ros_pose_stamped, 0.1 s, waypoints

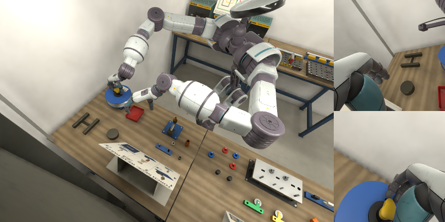R 861 -182 135, -1 -1 -100, 60 -80 1, 58, tips 21 19 153, 34 97 154, 9 97 154. L 760 155 283, 13 -2 -99, -98 17 -13, 111, tips 21 8 153, 30 -124 155, 5 -124 155. Base. Camera 848 703 1000, -26 -54 -80, -93 35 6
right_pose: {position: {x: 0.8614, y: -0.1823, z: 0.1346}, orientation: {x: 0.948, y: 0.318, z: -0.005, w: 0.005}}
right_gripper: {position: 0.0579}
right_thumb: {thumb_x: 0.0211, thumb_y: 0.0188, thumb_z: 0.1530}
right_index: {index_x: 0.0336, index_y: 0.0970, index_z: 0.1542}
right_middle: {middle_x: 0.0089, middle_y: 0.0971, middle_z: 0.1538}
left_pose: {position: {x: 0.7601, y: 0.1550, z: 0.2832}, orientation: {x: -0.642, y: 0.764, z: -0.048, w: 0.042}}
left_gripper: {position: 0.1109}
left_thumb: {thumb_x: 0.0212, thumb_y: 0.0076, thumb_z: 0.1532}
left_index: {index_x: 0.0297, index_y: -0.1238, index_z: 0.1548}
left_middle: {middle_x: 0.0053, middle_y: -0.1237, middle_z: 0.1548}
base: {forward: 0.0000, left: 0.0000, turn_left: 0.000}

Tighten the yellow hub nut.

right_pose: {position: {x: 0.8620, y: -0.1823, z: 0.1374}, orientation: {x: 0.720, y: 0.694, z: 0.002, w: 0.000}}
right_gripper: {position: 0.0440}
right_thumb: {thumb_x: 0.0212, thumb_y: 0.0280, thumb_z: 0.1530}
right_index: {index_x: 0.0336, index_y: 0.0889, index_z: 0.1542}
right_middle: {middle_x: 0.0089, middle_y: 0.0891, middle_z: 0.1538}
left_pose: {position: {x: 0.7613, y: 0.1553, z: 0.2853}, orientation: {x: -0.641, y: 0.765, z: -0.050, w: 0.042}}
left_gripper: {position: 0.1123}
left_thumb: {thumb_x: 0.0204, thumb_y: 0.0075, thumb_z: 0.1530}
left_index: {index_x: 0.0293, index_y: -0.1245, index_z: 0.1546}
left_middle: {middle_x: 0.0050, middle_y: -0.1235, middle_z: 0.1548}
base: {forward: 0.0001, left: 0.0001, turn_left: 0.000}
